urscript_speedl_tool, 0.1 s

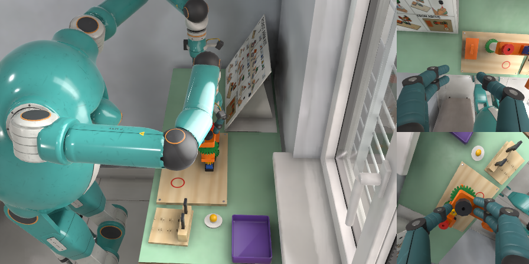R 5 889 1045, 0 100 0, -84 0 -54, 39, tips 0 -28 145, 12 27 147, -12 28 147. L -24 852 1293, 0 100 0, -6 0 -100, 50, tips 0 34 145, 12 -33 146, -12 -33 146. Base. Camera 1114, -2 65 76, 100 3 0

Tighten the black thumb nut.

speedl(in_tool([0.000, 0.000, -0.003, 0.03, 0.02, -1.66]), a=5) # right
rq_move(176) # right
set_thumb([0.000, 0.000, 0.000]) # right
set_index([0.000, 0.000, 0.000]) # right
set_middle([0.000, 0.000, 0.000]) # right
speedl(in_tool([0.000, 0.000, 0.000, 0.00, 0.00, 0.00]), a=5) # left
rq_move(153) # left
set_thumb([0.000, 0.000, 0.000]) # left
set_index([0.000, 0.000, 0.000]) # left
set_middle([0.000, 0.000, 0.000]) # left
set_base([0.000, 0.000, 0.00])
